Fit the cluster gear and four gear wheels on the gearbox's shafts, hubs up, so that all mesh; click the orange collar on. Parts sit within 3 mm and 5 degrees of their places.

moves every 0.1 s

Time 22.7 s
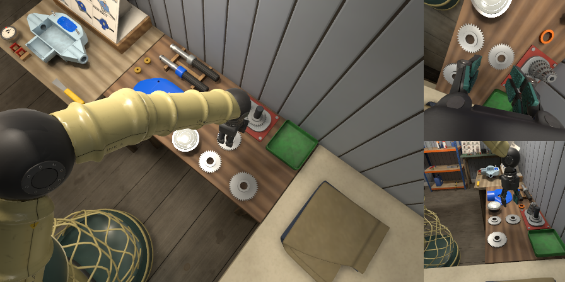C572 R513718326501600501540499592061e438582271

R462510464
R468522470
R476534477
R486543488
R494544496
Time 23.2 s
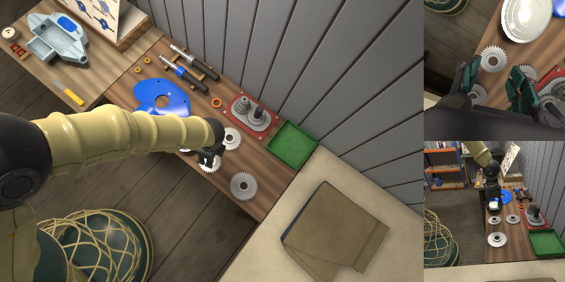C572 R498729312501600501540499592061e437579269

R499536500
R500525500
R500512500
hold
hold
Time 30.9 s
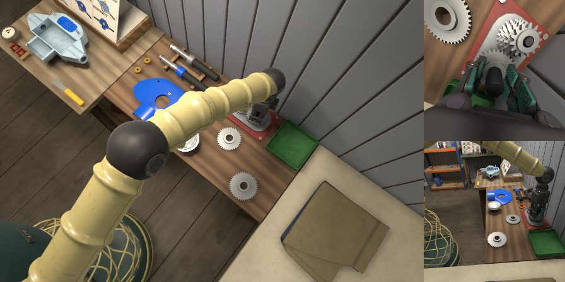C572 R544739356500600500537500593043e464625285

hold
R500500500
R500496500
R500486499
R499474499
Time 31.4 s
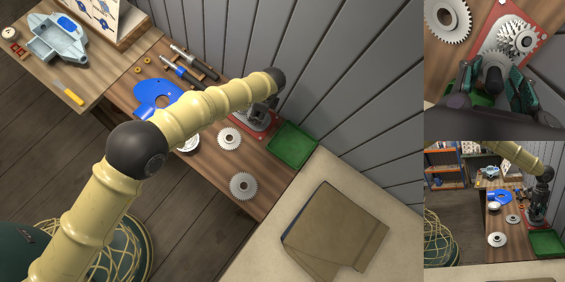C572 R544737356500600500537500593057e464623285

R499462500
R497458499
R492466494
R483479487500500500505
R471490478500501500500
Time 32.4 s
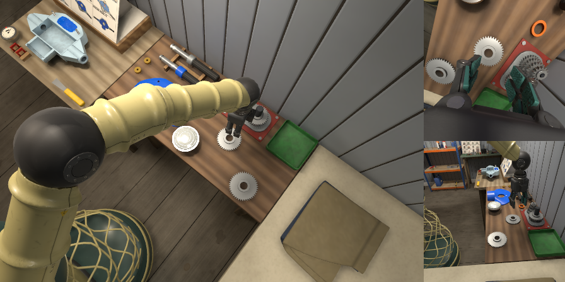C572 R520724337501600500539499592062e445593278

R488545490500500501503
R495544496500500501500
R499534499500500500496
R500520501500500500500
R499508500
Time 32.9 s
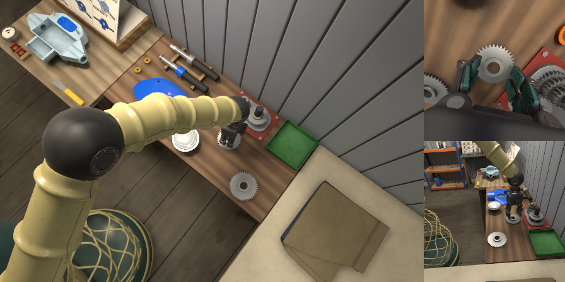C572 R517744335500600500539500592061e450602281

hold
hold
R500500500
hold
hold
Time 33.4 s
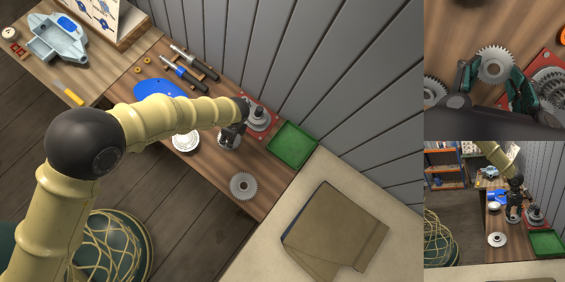C572 R517744335500600500539500592061e450602282

hold
R500505499
R500510499
R499512499
R499509499
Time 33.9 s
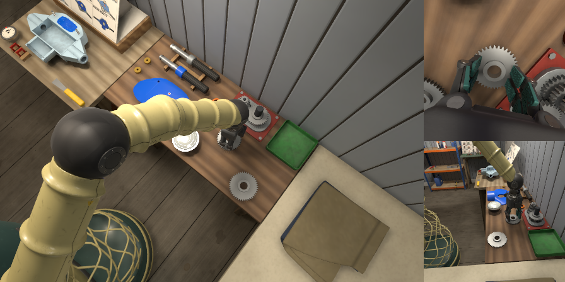C572 R517748334500600500539500592061e451604282

R499504500
R500501500
R500500500500500500460
R500500500500500500460
R500500500500500500460
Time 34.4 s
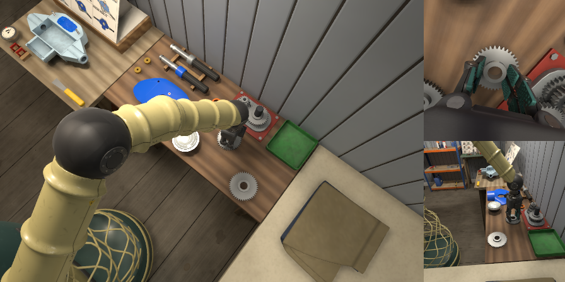C572 R517749334500600500539500592043e451605283

R500500500500500500460
R500501500500500500490
R500501500500500500490
R500501500500500500490
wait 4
R500490500
R500478500
R499461499
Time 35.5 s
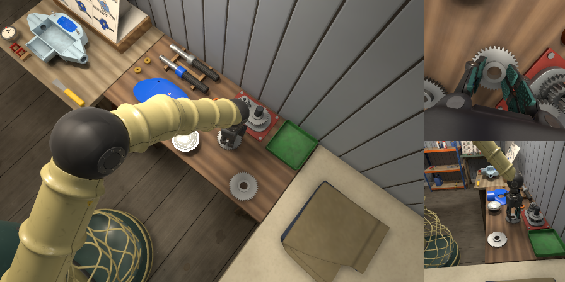C572 R517747334500600500539500592043e450602281

R499448498
R504443503
R511447508
R523459517
R532470526
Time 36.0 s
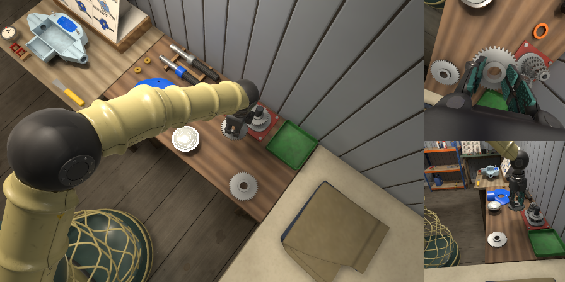C572 R520721336500600500539500592043e446592276

R539484532
R541494533
R537500529
R530501524
R519506515
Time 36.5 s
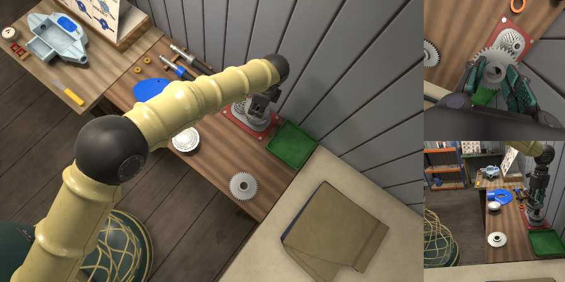C572 R541717354499600499539501592043e459609281

R509511508501499499500
R502512503
R500508501
R499505500
R499503500
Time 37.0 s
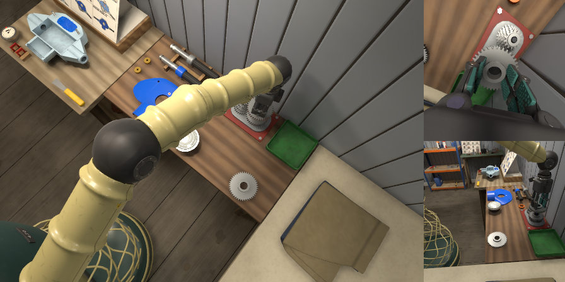C572 R544723356500600501538500592043e462615282

R499502499
hold
hold
hold
R499508499
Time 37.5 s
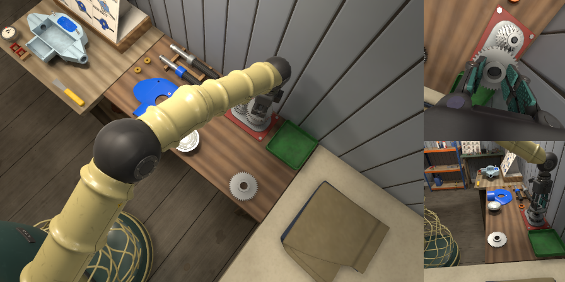C572 R544724356500600501538499592043e462616283

R499518500
R499521500
R499516500
R499510500
R499507500
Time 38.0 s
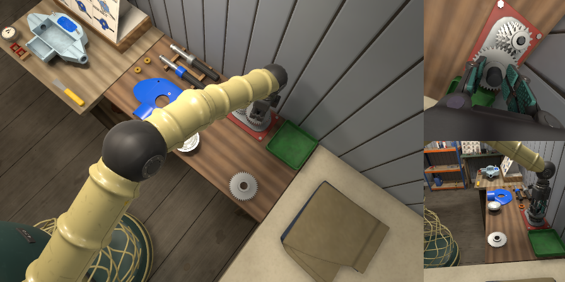C572 R544734356500600500539500592043e464621284

R499504500
hold
hold
R500498500
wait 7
R499499500500500500514
hold
hold
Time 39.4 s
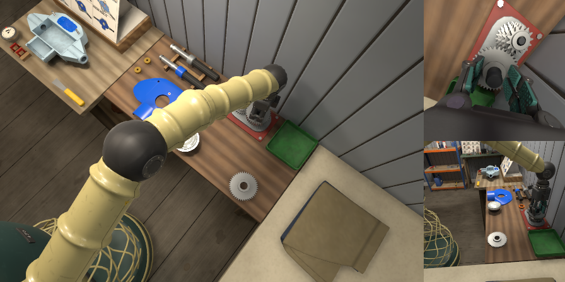C572 R544734356500600500538500592057e464622284

hold
R500499500
R500491499
R500480499
R500469498
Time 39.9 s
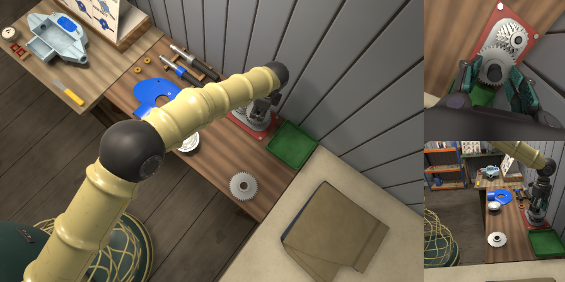C572 R544728356500600500538500592057e463619284

R499466495
R497473486
R494484475
R492493462
R490497452500500500504
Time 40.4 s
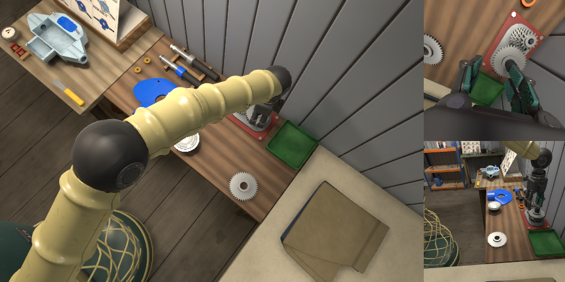C572 R542718346500600501538499592057e459604277

R488499447
R487500447
R488500448
R488500449
R489500448499501500500
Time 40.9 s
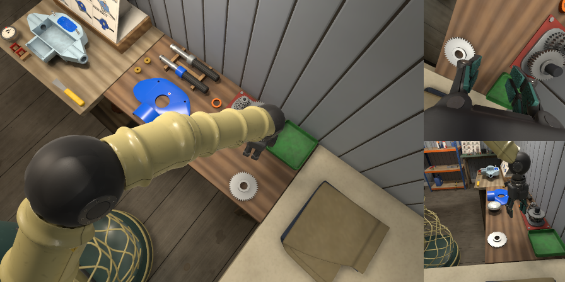C572 R536718317500600501539499592061e457586264

R489501448
R489505450
R489513453
R491525462
R493536472
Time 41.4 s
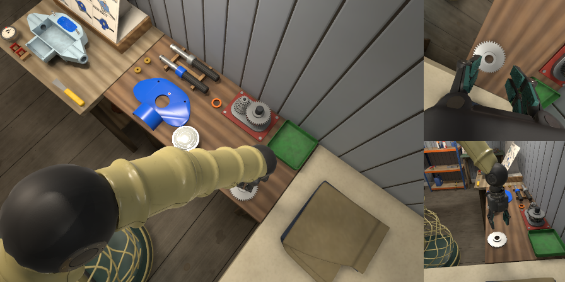C572 R531724292501600501539499592061e459578253

R496544486
R498544497
R500533500
R500520500
R500508499
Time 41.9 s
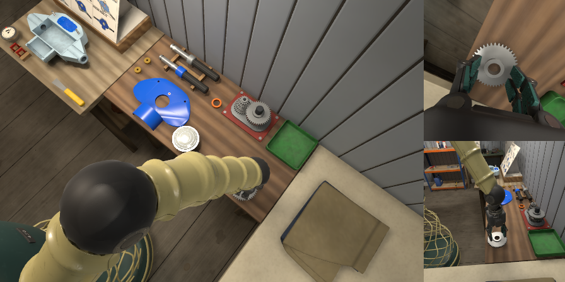C572 R530744288500600500539500592061e467588257

R500502500
hold
hold
R500505500
R500510499
R500511500
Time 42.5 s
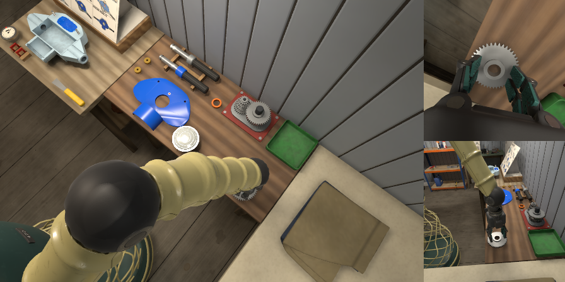C572 R530746288501600500539499592061e469590257

R500509500
hold
hold
R500500500500500500460
R500500500500500500460
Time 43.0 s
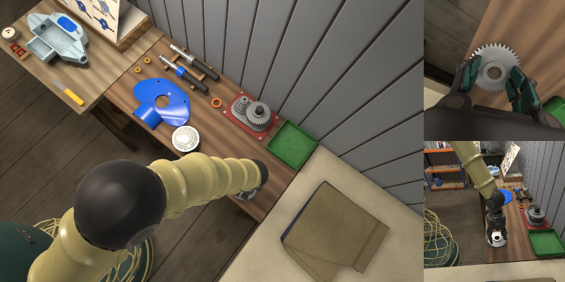C572 R530749288500600500539500592059e470591258

R500500500500500500460
R500500501500500500460
R500500501500500500490
R500500500500500500490
R499500500500500500490
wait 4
R500490500
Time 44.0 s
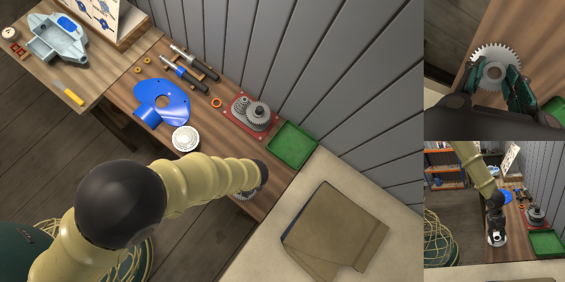C572 R530749288500600500539500592044e470591258

R501478500
R501461500
R499448501
R500445507
R503448515
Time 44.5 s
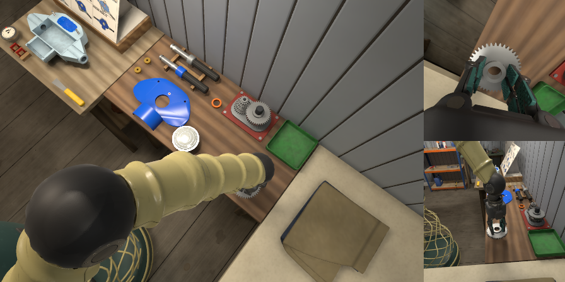C572 R530729289500600500539500592044e461580254

R506458527
R508469539
R509481548
R509491552
R510497553
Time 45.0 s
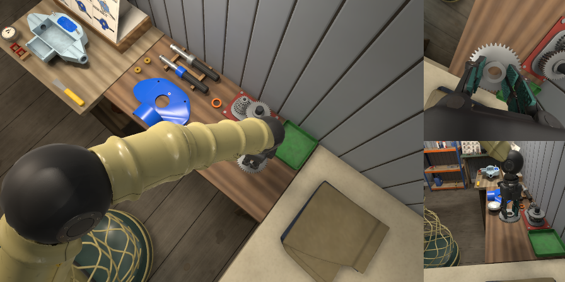C572 R534716310500600500539501592044e455582261

R511498554
R511497553
R511497553
R512497553501499499500
R512498552
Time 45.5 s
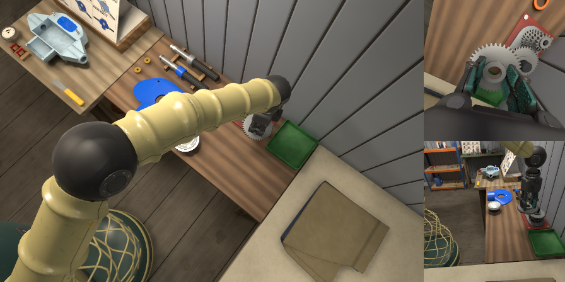C572 R540716339500600499539501592044e458599275

R511500546
R508501537
R505505523
R502510512
R500510504
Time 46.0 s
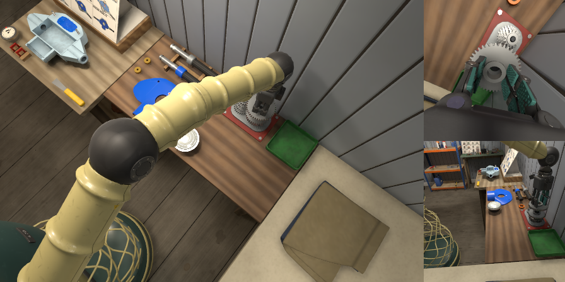C572 R544719356500600500538500592044e462614282

R499507500
R499504499
R499503499
R500501499
hold
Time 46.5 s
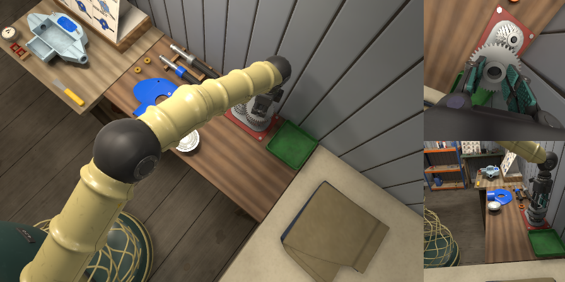C572 R544723356500600500538500592044e462616283

hold
R499497500
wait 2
R499502500
R499507500
R499509500
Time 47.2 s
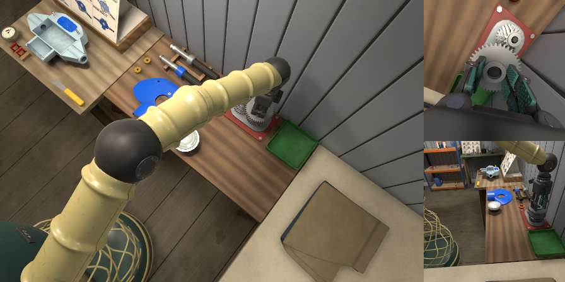C572 R544726356500600500538500592044e462617283

R500507500
R500505500
R500504500
R500502500
hold
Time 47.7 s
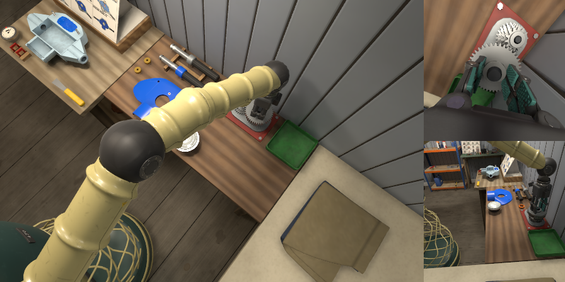C572 R544729356500600500538500592044e463619284

hold
R500497500
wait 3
R500499500500500500514
R500499500500500500513
R499500500
hold
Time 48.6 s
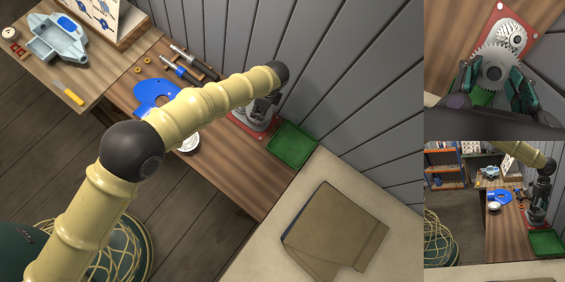C572 R544729356500600500538500592057e463619284

R499497500
R499488499
R497479500
R492474503500501500500
R484477508500503500500
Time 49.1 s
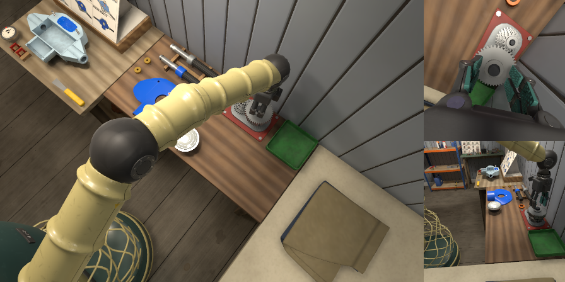C572 R542721357500600500540500592057e461615283

R471486515500506500500
R459495519500508500500
R452500521500509500500
R450502521500510500500
R451507521499510500500e474494510
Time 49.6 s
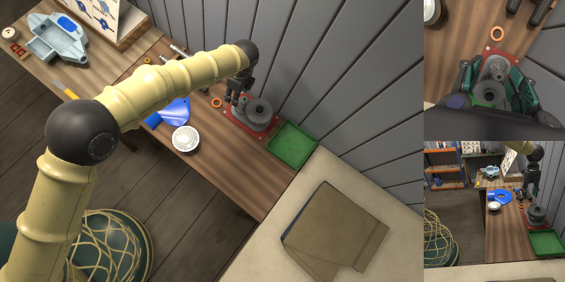C572 R518719367501600500554499584057e445609288

R455515519499509500500e489496503
R464528515500507501500e496505504
R475540511501505501500e505515505
R487547507e512522506
R496544503500501500500e512524507
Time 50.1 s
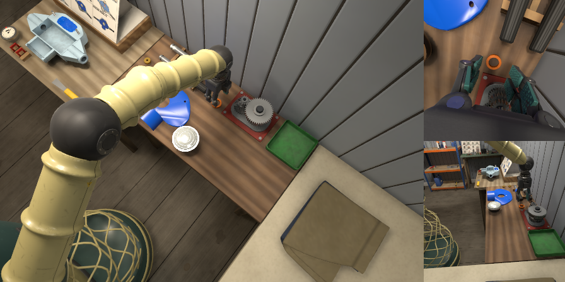C572 R504738373500600500562500579057e444613291

R499533500e508519506
R499520499e504511504
R499508500e501504502
R499502500e500501500
hold
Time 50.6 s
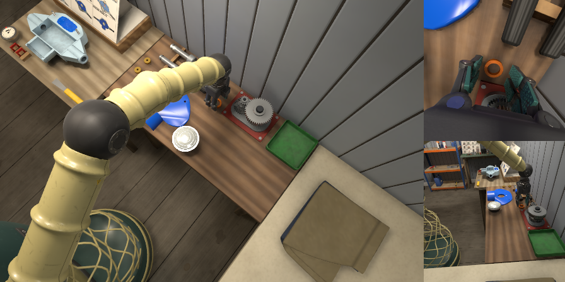C572 R504746373501600500562500578057e446619293

hold
hold
R500506500
R500513499
R500514499
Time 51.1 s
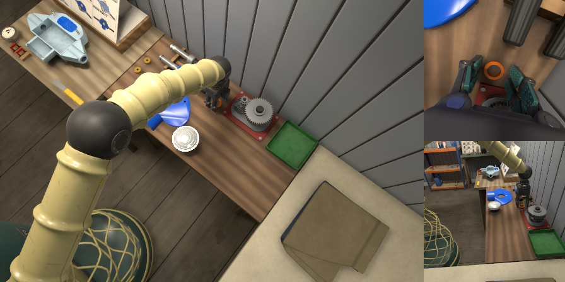C572 R504749373500600500562500578057e446621294

R501509500
R500504500
hold
R499500500500500500460
R500500499500500500460
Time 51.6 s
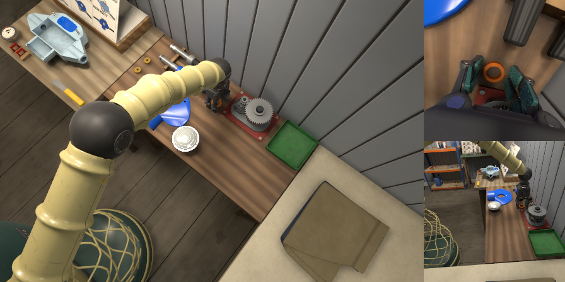C572 R504751373501600500562500578055e447623294

R500500499500500500460
R500499500500500500461
hold
hold
hold
R499490499
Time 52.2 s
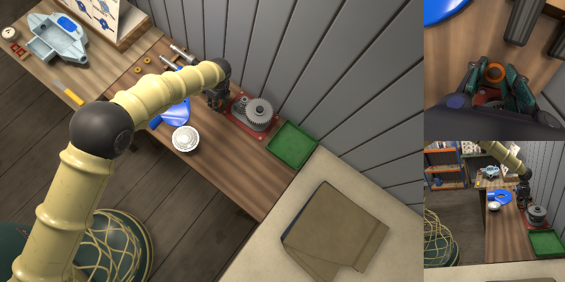C572 R504751373500600500562500578038e447622294

R499479499
R500465500
R501455499
R505450498
R511451495
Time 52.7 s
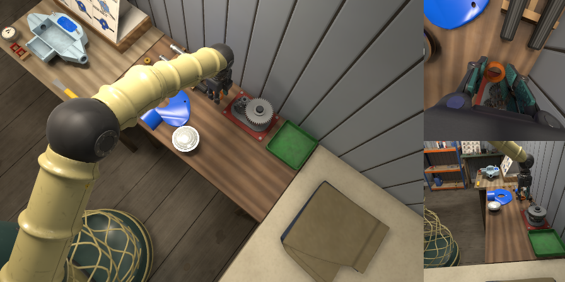C572 R505729372501600500562499578038e444611290

R523460490
R534470485
R542483481
R546491479
R548497479
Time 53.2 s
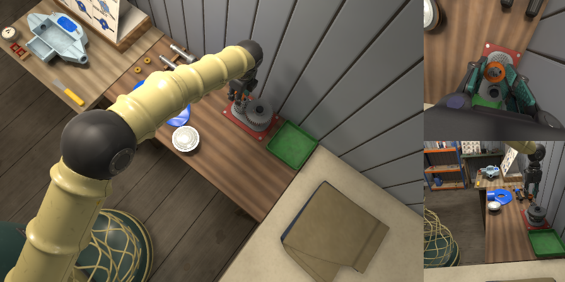C572 R526718363500600500562500578038e453606283

R547501480
R541503483
R532504486
R519508491
R509511495
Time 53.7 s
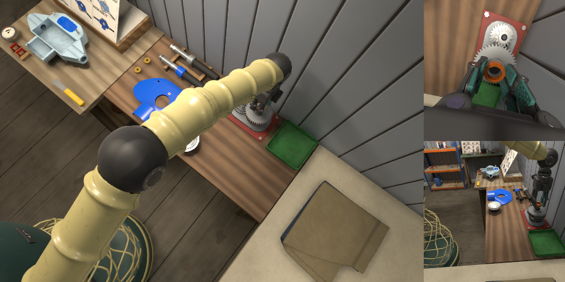C572 R543721356500600500562500578038e466613278

R503511499
R501509500
R500507500
R499506499
hold
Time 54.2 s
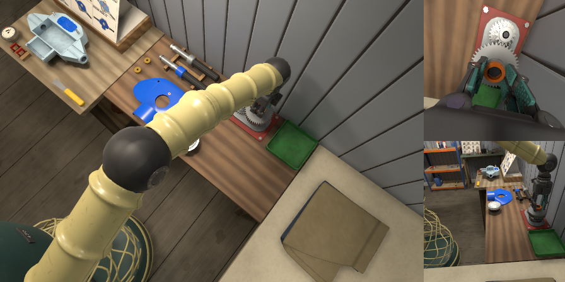C572 R544725356500600500562500578038e467616279

hold
R500500500
hold
R500500500
R500502500
R500504500
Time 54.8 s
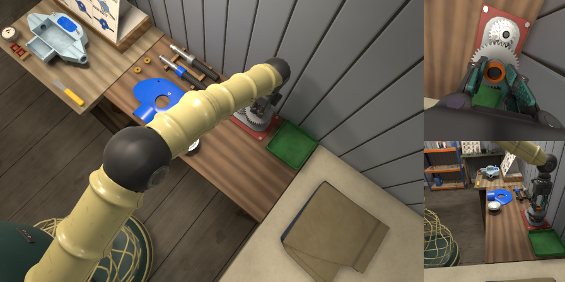C572 R544726356500600500562500578038e467616279

R499505500
R499504499
R499504499
hold
hold
R500502500
R500500500
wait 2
R500500500500500500519
